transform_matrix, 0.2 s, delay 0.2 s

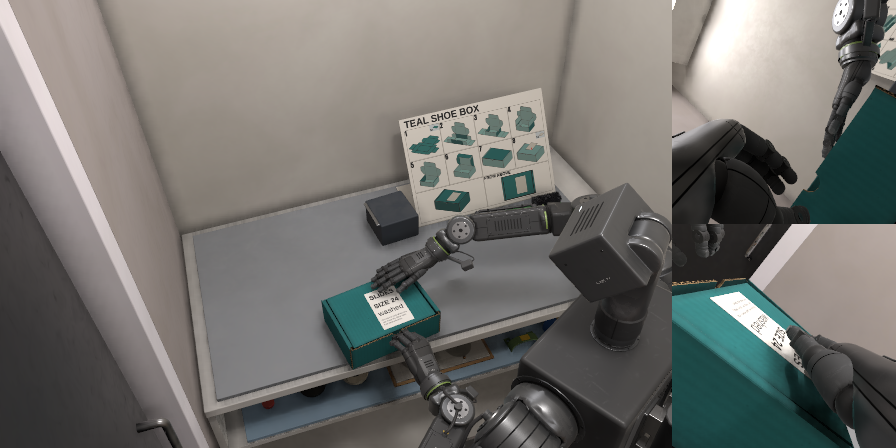R 558 -95 58, 12 32 -94, 39 86 34, 25, tips 47 87 62, 22 120 81, 4 129 86, -15 122 82, -34 104 71. L 436 47 91, 85 -12 -51, -45 33 -83, 19, tips 13 -23 105, 17 -55 106, 3 -55 105, -11 -55 102, -23 -57 92. Base. Camera -126 656 1203, 58 -47 -67, -69 -72 -9
right matrix: -0.915 0.386 0.117 0.558 0.403 0.857 0.321 -0.095 0.023 0.341 -0.940 0.058; gripper: 0.025; thumb: 0.047 0.087 0.062; index: 0.022 0.120 0.081; middle: 0.004 0.129 0.086; ring: -0.015 0.122 0.082; little: -0.034 0.104 0.071
left matrix: -0.268 -0.449 0.852 0.436 -0.937 0.329 -0.122 0.047 -0.225 -0.831 -0.509 0.091; gripper: 0.019; thumb: 0.013 -0.023 0.105; index: 0.017 -0.055 0.106; middle: 0.003 -0.055 0.105; ring: -0.011 -0.055 0.102; little: -0.023 -0.057 0.092
base: 0.000 0.000 0.000

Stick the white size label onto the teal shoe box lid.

right matrix: -0.915 0.386 0.117 0.549 0.402 0.844 0.355 -0.072 0.038 0.372 -0.928 0.052; gripper: 0.024; thumb: 0.047 0.088 0.062; index: 0.022 0.121 0.081; little: -0.034 0.105 0.071
left matrix: -0.377 -0.525 0.763 0.444 -0.925 0.250 -0.285 0.023 -0.041 -0.814 -0.580 0.058; gripper: 0.020; index: 0.018 -0.055 0.106; middle: 0.003 -0.055 0.106
